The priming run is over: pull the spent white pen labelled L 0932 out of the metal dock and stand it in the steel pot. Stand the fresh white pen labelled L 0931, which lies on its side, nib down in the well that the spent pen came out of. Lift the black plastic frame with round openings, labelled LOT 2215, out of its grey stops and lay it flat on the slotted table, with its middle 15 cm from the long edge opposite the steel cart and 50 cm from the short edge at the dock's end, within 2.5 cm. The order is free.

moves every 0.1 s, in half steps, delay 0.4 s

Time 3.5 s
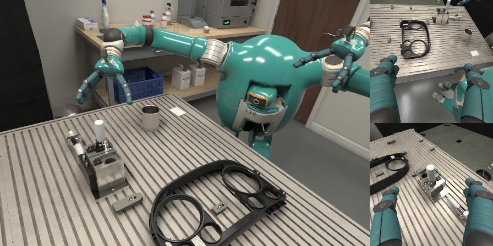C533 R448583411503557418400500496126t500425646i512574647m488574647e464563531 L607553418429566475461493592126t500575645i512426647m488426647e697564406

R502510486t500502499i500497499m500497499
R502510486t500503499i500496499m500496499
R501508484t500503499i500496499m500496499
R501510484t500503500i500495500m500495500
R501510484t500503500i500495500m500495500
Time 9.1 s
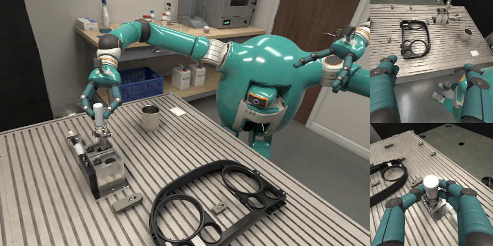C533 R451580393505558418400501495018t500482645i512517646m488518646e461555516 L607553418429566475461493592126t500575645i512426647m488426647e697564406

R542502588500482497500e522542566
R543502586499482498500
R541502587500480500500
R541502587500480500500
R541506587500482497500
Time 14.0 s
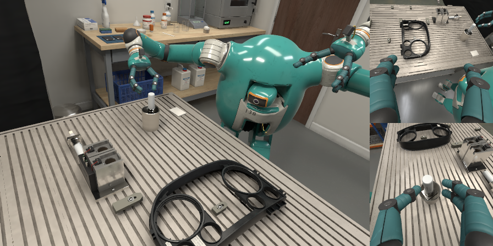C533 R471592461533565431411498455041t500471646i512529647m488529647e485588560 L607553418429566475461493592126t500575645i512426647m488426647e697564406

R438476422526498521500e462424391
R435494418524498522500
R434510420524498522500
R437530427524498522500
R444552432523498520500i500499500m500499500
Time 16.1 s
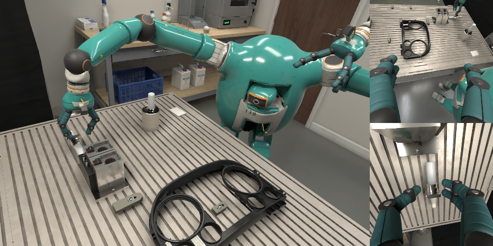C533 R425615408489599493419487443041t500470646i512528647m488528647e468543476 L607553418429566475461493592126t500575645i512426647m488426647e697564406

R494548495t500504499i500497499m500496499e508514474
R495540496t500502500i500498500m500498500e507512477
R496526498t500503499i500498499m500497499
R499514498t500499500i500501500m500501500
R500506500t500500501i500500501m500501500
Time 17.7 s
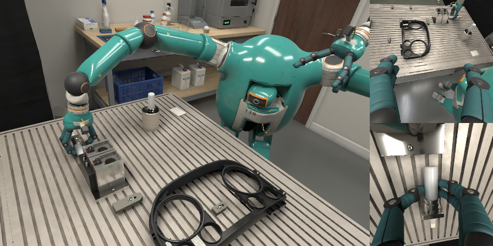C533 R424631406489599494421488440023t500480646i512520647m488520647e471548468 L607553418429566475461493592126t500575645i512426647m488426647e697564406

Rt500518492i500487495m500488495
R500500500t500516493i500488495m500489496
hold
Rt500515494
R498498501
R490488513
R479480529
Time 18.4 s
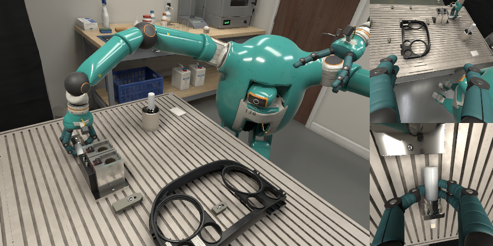C533 R424632406489599494421488440020t500482645i512519646m488519646e471548468 L607553418429566475461493592126t500575645i512426647m488426647e697564406

R472488539
R472500542t500516493i500487495m500488495
R480512530t500518492i500485495m500486495
R488516514t500521491i500483494m500484494e500502500
R494510505t500522490i500482493m500483494e502500493
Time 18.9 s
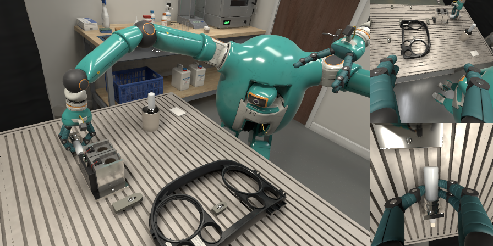C533 R421629409489599493421488440020t500482645i512519646m488519646e470547471 L607553418429566475461493592126t500575645i512426647m488426647e697564406

hold
hold
hold
Rt500516493i500486495m500487495
Rt500506498i500495499m500496499
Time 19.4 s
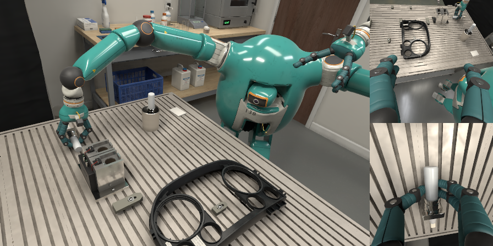C533 R416631416489599493421488440019t500482645i512519646m488518646e468547474 L607553418429566475461493592126t500575645i512426647m488426647e697564406

Rt500499500i500501500m500501500
Rt500498500i500502500m500502500
Rt500497500i500503500m500503500
Rt500497500i500504500m500504500
hold
Rt500497500i500502500
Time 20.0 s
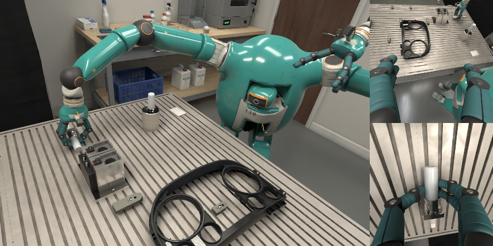C533 R416631416489599493421488440022t500481645i512519647m488519646e468547474 L607553418429566475461493592126t500575645i512426647m488426647e697564406

hold
hold
Rt500499500
hold
hold
R503482500t500498500i500502500m500502500
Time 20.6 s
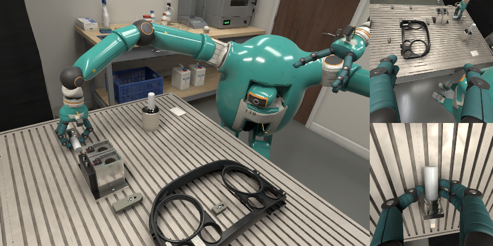C533 R416631416489599494421488440032t500475645i512524647m488524646e468547474 L607553418429566475461493592126t500575645i512426647m488426647e697564406

R507464502501500502500t500497500i500503500m500503500
R512460499510502507500i500503500m500503500
R514464492518504514500t500498500
R518468484522504519500
R515472483525504519500i500501500m500501500
R513478488521504517500
R512484489517504515500
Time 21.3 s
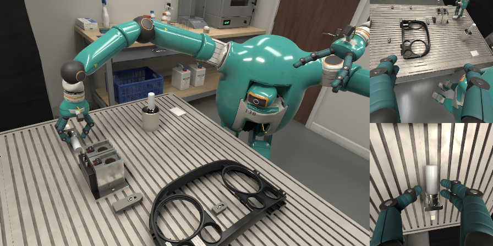C533 R417625416487599497421487440037t500472645i512526647m488526646e468544475 L607553418429566475461493592126t500575645i512426647m488426647e697564406

R507488492513502510500
R505494494509502506500
R503498498505500504500
hold
R498500501500500500500
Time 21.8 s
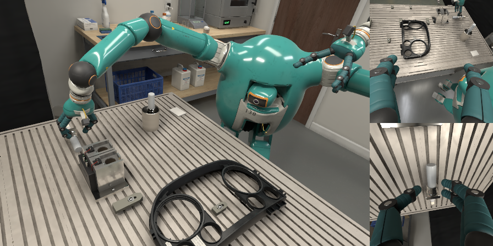C533 R421618412470594517421486440039t500471645i512528647m488528646e476540463 L607553418429566475461493592126t500575645i512426647m488426647e697564406

hold
hold
R495522504497502502500t500501500i500499500
R489544508495504506500t500501500
R484552512496502505500t500504499i500497499m500497499
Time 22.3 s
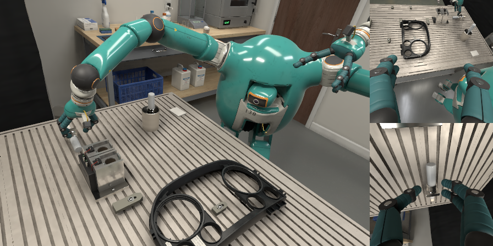C533 R422617412468593521421486440039t500471645i512528647m488528646e477540462 L607553418429566475461493592126t500575645i512426647m488426647e697564406

R483550511495502504500t500503500i500497500m500497500
R486540508t500503500i500497500
R489526506t500508498i500493499m500494499
R494512502t500502500i500499500m500499500
Rt500498500i500501500
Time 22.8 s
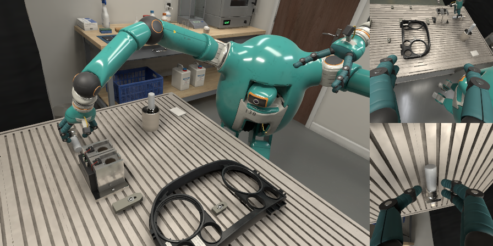C533 R419626414466592519421482442036t500474645i512526646m488526646e476543462 L607553418429566475461493592126t500575645i512426647m488426647e697564406

Rt500496501
R500500500t500500501i500499501m500498501
Rt500504500i500497500m500498500
R500502500t500502500i500498500m500498500
Rt500505499i500496499m500496499
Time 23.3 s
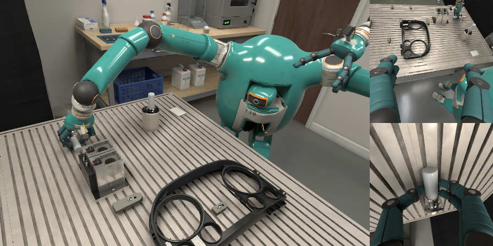C533 R417631415465592518420481443028t500478645i512522646m488523646e475545461 L607553418429566475461493592126t500575645i512426647m488426647e697564406

Rt500499500i500500501m500499500
Rt500503500i500497500m500497500
Rt500499500i500496500m500496500
Ri500494499
Rt500503499i500497499m500498499
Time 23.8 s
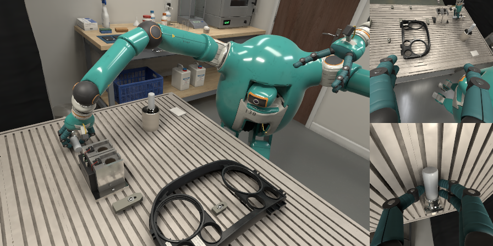C533 R417632415465592518420481443024t500479645i512520646m488521646e475545461 L607553418429566475461493592126t500575645i512426647m488426647e697564406

Rt500514495i500493497m500493497
Rt500522491i500487495m500487495
Rt500523490i500484494m500484494
R502496499i500483494
R502480499m500483494
R504458499
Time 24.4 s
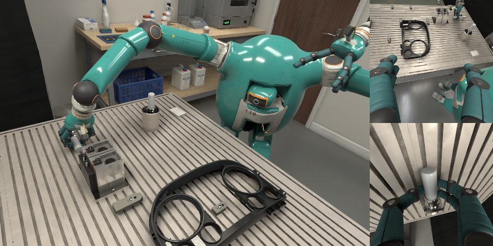C533 R417632415465592518420481443021t500480645i512518646m488518646e475545461 L607553418429566475461493592126t500575645i512426647m488426647e697564406

R508440497499500498500
R511432494494500495500
R516436491484500489500
R520444487477500483500
R521448484474500479500
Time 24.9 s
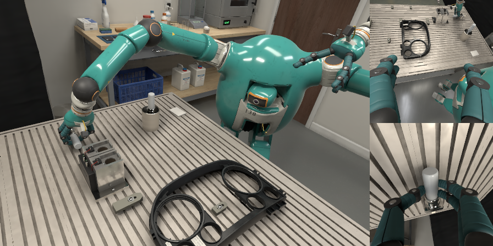C533 R418625415465592518420481442019t500482644i512517646m488518646e475541464 L607553418429566475461493592126t500575645i512426647m488426647e697564406

R522448483473500478500
R522450483471500479500
R521450484471500479500
R522450486471500479500
R522452483471500479500
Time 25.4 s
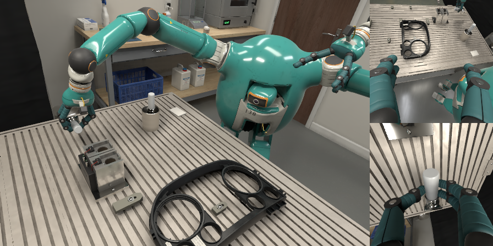C533 R422610411476597502418481446019t500482644i512517646m488518646e472536474 L607553418429566475461493592126t500575645i512426647m488426647e697564406

R521458484473500481500
R521460484473500481500
R521464484471500479500
R521470484471500479500
R522476483471500479500
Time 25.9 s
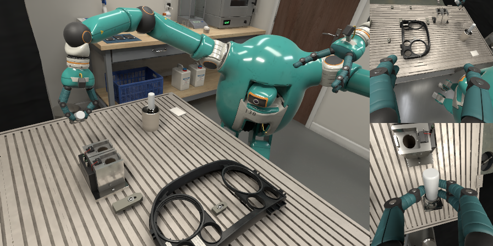C533 R429594406498596472414484451019t500482644i512517646m488518646e466539489 L607553418429566475461493592126t500575645i512426647m488426647e697564406

R522480483473500481500
R521484484473500481500
R521490484471500479500
R521494484471500479500e492528526
R522498483471500479500e494528525
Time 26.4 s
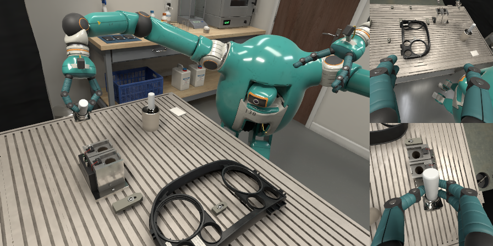C533 R435585401515584447411488455019t500482644i512517646m488518646e462547497 L607553418429566475461493592126t500575645i512426647m488426647e697564406

R523500485471500479500e494532525
R522500483471500479500
R522498483470500480500
R522502483473500481500
R521502484477500483500
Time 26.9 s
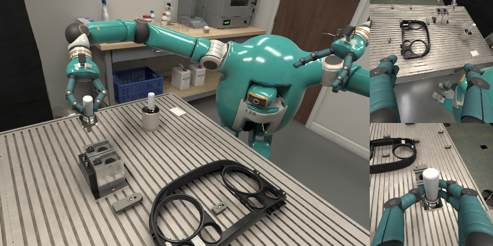C533 R441583396529562427410493458019t500482644i512517646m488518646e460555504 L607553418429566475461493592126t500575645i512426647m488426647e697564406

R519500485478498484500e495556506
R516500491483498488500e497556500
R510502493490500493500e500536503
Re500518500
hold
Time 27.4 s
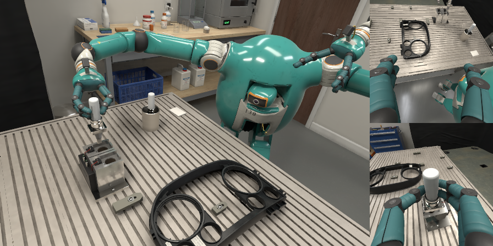C533 R447582391537538415409499459019t500482644i512517646m488518646e459564507 L607553418429566475461493592126t500575645i512426647m488426647e697564406

hold
R500502500500500500500
R500500500
R498504501504498502500
R498512504508496507500
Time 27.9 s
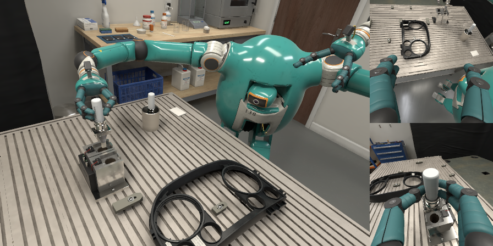C533 R449582390540528413409500459019t500482644i512517646m488518646e458572508 L607552418429566475461493592126t500575645i512426647m488426647e697563406

R498520504512494509500
R498530504512494509500
R498538501508496507500e501516494
R500544500e500532497
R502536499
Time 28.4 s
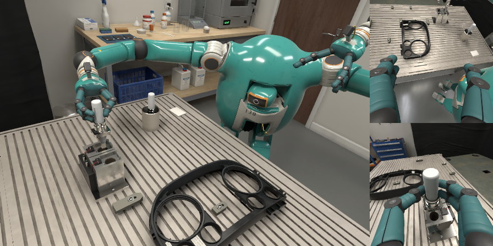C533 R449584390541533415410499457019t500482644i512517646m488518646e458570506 L607553418429566475461493592126t500575645i512426647m488426647e697564406

R502524499
R501514502
hold
hold
R500500500
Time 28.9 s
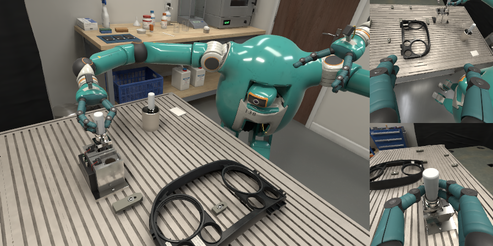C533 R448594391541538417411498455019t500482644i512517646m488518646e458576505 L607553418429566475461493592126t500575645i512426647m488426647e697564406

R500502500
R500504500502502499500
R500506500
R500508500
R500510500
R501514502e501516502
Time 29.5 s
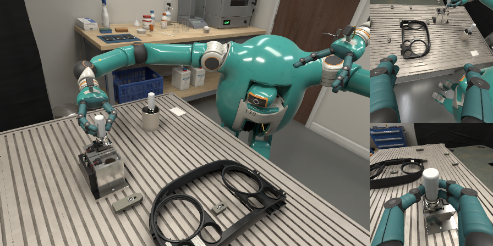C533 R448596391541538417411498455019t500482644i512517646m488518646e458576505 L607553418429566475461493592126t500575645i512426647m488426647e697564406

R500500500500500500500t500519492m500482493e500500500
hold
hold
hold
hold
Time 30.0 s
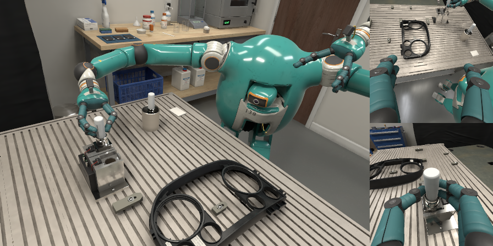C533 R448596391540538417410499456018t500483644i512518646m488518646e458577505 L607553418429566475461493592126t500575645i512426647m488426647e697564406

hold
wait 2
R500498500500500503500
R500502500
R500506500
R500510500
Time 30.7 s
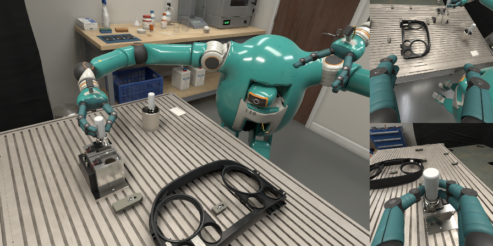C533 R448596391541538417410499456019t500482644i512517646m488518646e458576505 L607553418429566475461493592126t500575645i512426647m488426647e697564406

R500514500e501514502
R500500500e500498500
hold
hold
hold
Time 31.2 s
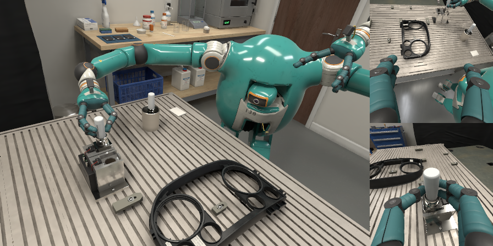C533 R448596391540538417410497456019t500482644i512518646m488518646e458577506 L607553418429566475461493592126t500575645i512426647m488426647e697564406

hold
hold
R500498500
R500496500
R500496497
hold
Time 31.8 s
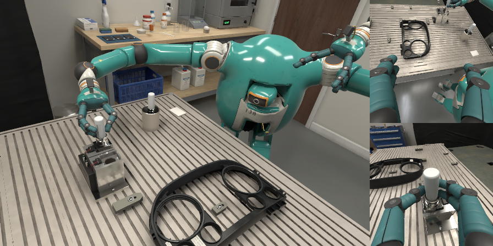C533 R448596391540538417410498456019t500482644i512517646m488518646e458576506 L607553418429566475461493592126t500575645i512426647m488426647e697564406

R499498498
hold
hold
R500500500
R500504500
R500508500
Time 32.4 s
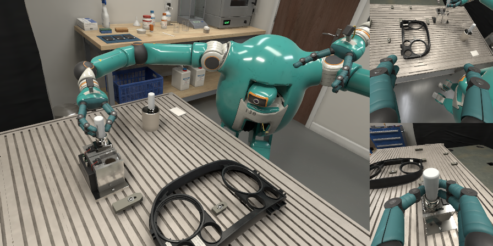C533 R448596390540539417410498456019t500482644i512517646m488518646e458576505 L607553418429566475461493592126t500575645i512426647m488426647e697564406

R500510500
R500510500
R500510500
R500510500e500514497
R500510500e502518499
R502508499e502518499
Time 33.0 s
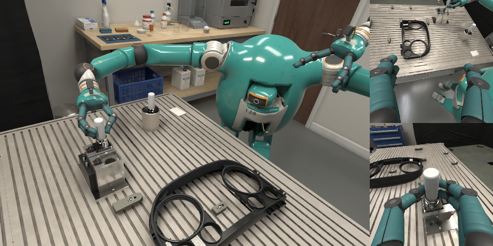C533 R448598390540539417410498456019t500482644i512517646m488518646e458577505 L607553418429566475461493592126t500575645i512426647m488426647e697564406

hold
hold
R500500500
hold
hold
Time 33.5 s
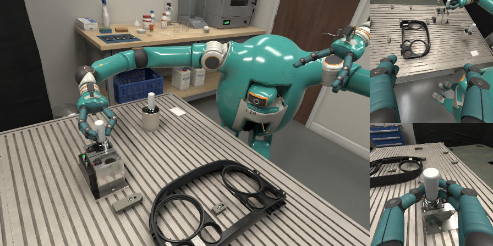C533 R448599390540538417410497456019t500482644i512517646m488518646e459581505 L607553418429566475461493592126t500575645i512426647m488426647e697564406

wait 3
Rt500513496i500489496m500488496
Rt500503499i500497499m500497499
Rt500499500i500501500m500501500
Rt500498500i500502500m500503500
Rt500497500i500503500m500503500
Rt500495500i500507500m500505500
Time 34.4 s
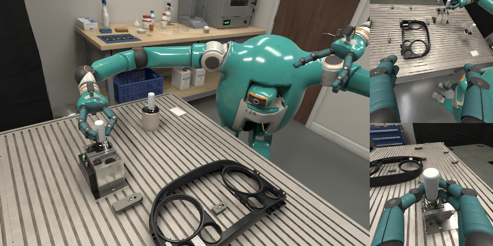C533 R448599390540538417410497456019t500482645i512517646m488518646e459581505 L607553418429566475461493592126t500575645i512426647m488426647e697564406

Rt500494500
Rm500504500
hold
hold
hold
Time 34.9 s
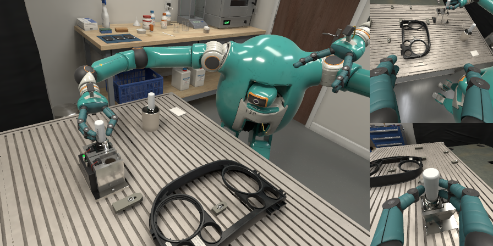C533 R448600390540539417410498456027t500478645i512521647m488522646e459581505 L607553418429566475461493592126t500575645i512426647m488426647e697564406

hold
R494490515t500499501i500501500m500501501 L481514492500498500500t500499500i500501500m500501500
R486478531t500496501i500503500m500503501 L461526485498496501500t500494502i500505502m500505502
R480466550m500503500 L447534480497496502500t500497500i500503500m500503500
R482458562t500496500i500504500m500503500 L442540476497496502500t500496500i500504500m500504500
R500452563t500497500i500504500m500504500 L441542475497494502500t500497499i500503499m500503499
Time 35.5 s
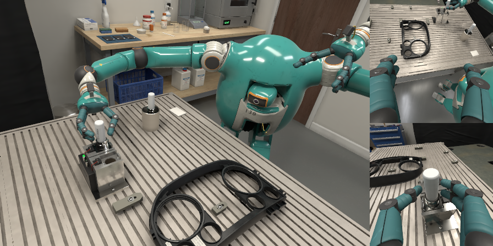C533 R448599391540539417410498456036t500473645i512526647m488526646e459581505 L606553418429566475461493592126t500575645i512426647m488426647e697564406

R519450561t500497500 L438542474497494502500t500493499i500507499m500507499
R529450561t500496500i500504500m500505500 L439542476496494501500t500496501i500502501m500502501
R530452560 L439542476496494501500t500491502i500507502m500507502
R530456553t500496500i500504500m500504500 L438540474497494502500t500496500i500504500m500504500
R526462543t500497500i500504500m500503500 L439540473t500492499i500508499m500508499
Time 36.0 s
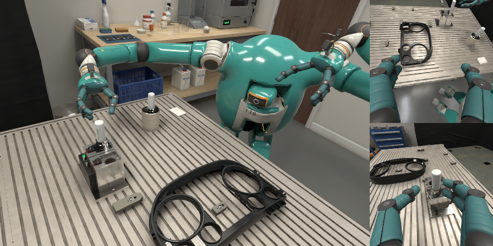C533 R447587407540539417410497456046t500468646i512531647m488531647e461577519 L589565410430564470456494590117t500568646i512433647m488433647e685569400

R519472531t500497500m500503500 L439542473498496501500t500494498i500508498m500508498
R510482520 L439542473497494502500t500499500i500501500m500501500
R506492511 L438540474497494502500t500491501i500507501m500507501
R502498503 L438540474498496501500t500499500i500505500m500505500
L439542476498496501500t500492499i500510499m500510499
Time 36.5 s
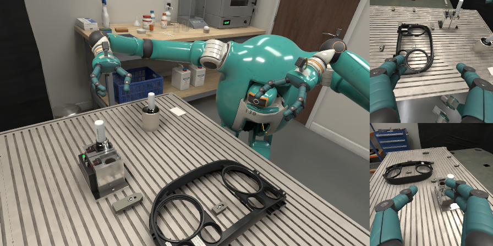C533 R454576420539539417410497456056t500463646i512536647m488536647e464577531 L572576403431563465452496588097t500557646i512443647m488443647e672576397

L438542474497496502500t500499500i500501500m500501500
L439542473497494502500t500489500i500507500m500507500
L441542475497494502500t500498500i500505500m500505500
L439542476497496502500t500492499i500510499m500510499
L438542474497496502500t500493500
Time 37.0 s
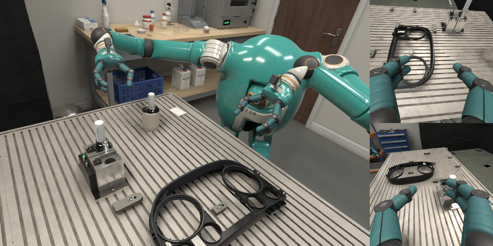C533 R455575422540539417410497456058t500462646i512537647m488537647e465578532 L556587397432562461449497586083t500551646i512451647m488451647e661581396

L438542474497494502500t500492500i500505500m500505500
L438540474497494502500t500493500i500505500m500505500
L441538475497494502500i500505500m500505500
L445538477497494502500t500495499i500505500m500505500
L457530483t500495499i500505500m500505500
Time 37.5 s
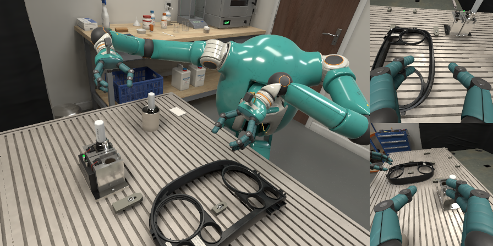C533 R455575422540539417410497456058t500462646i512537647m488537647e465578532 L539599389433560456445499584065t500542646i512460646m488460646e648587398

L470520487498498501500t500499500i500501500m500501500
L485510494t500493499i500505499m500505499
Lt500499500i500503500m500503500
Lt500495500i500504500m500504500
Lt500501501i500500501m500500501
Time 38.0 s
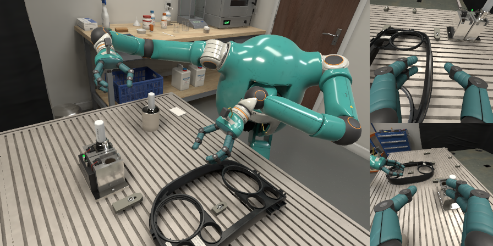C533 R455575421540539417410497456058t500462646i512537647m488537647e465578532 L525608383434558452441500581050t500534645i512466646m488466646e636591401

L500502497t500499500i500502500m500502500
L498512494t500497500i500502500m500502500
L496526491t500497500i500503500m500503500
L493534490t500496500i500503500m500503500
L494538489t500490498i500508499m500508499
L493542490t500499500i500501500m500501500
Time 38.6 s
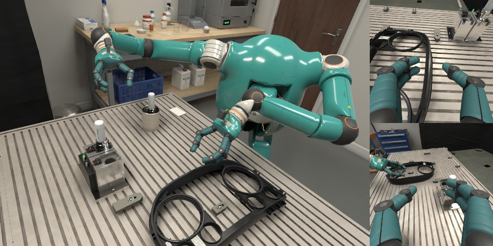C533 R455575422540539417410497456058t500462646i512537647m488537647e465578532 L523609383434557452441500581044t500530645i512469647m488469647e634592402

L493546490501500502500t500494499i500505499m500505499
L491546492t500502501i500501501m500501501
L492544493t500498500i500502500m500502500
L494536495t500502501i500501501m500501501
L496526498i500501500m500501500
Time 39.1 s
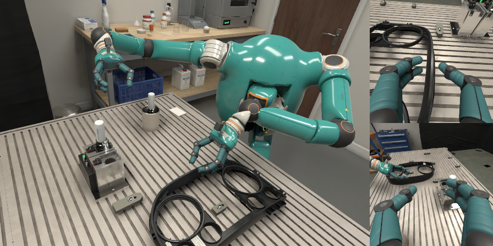C533 R455575422540539417410497456058t500462646i512537647m488537647e465578532 L522619380434558452441500581030t500522644i512476646m488476646e634596403

L497514500
hold
hold
Lt500496500i500504500m500504500
Lt500495500i500505500m500505500
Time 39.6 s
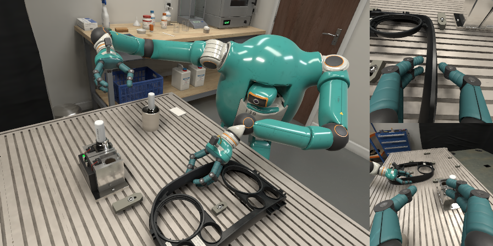C533 R455575422540539417410497456058t500462646i512537647m488537647e465578532 L520629378434557452441500581029t500523645i512477647m488477647e633601406

Lt500495500
Lt500495500i500505500m500505500
Lt500499500i500505500m500505500
Lt500501500i500505500m500505500
Li500500499m500505500
Li500499499m500505500
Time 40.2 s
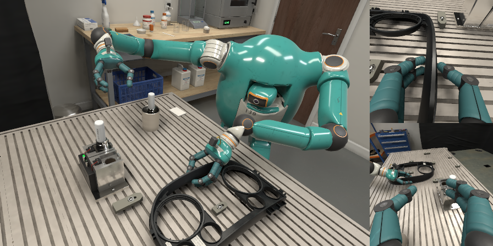C533 R455575422540539417410497456058t500462646i512537647m488537647e465578532 L520630378434557452441500581021t500520646i512481647m488481647e633602406

Lm500505500
Lm500505500
Lm500505500
Lt500499500m500503500
Lt500490496i500506498m500506497
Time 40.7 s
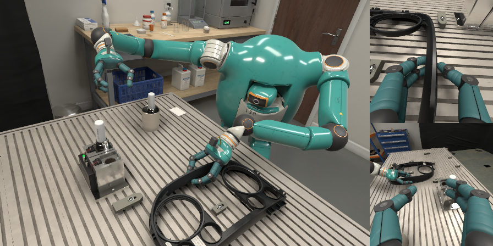C533 R455575421540539417410497456058t500462646i512537647m488537647e465578532 L520630378434557452441500581017t500520646i512483647m488488647e633602406

Lt500482493i500513496m500511494
Lm500511494
Lt500484494i500512496m500511495
Lt500482493i500514495m500513494
Lt500480491i500516494m500515492
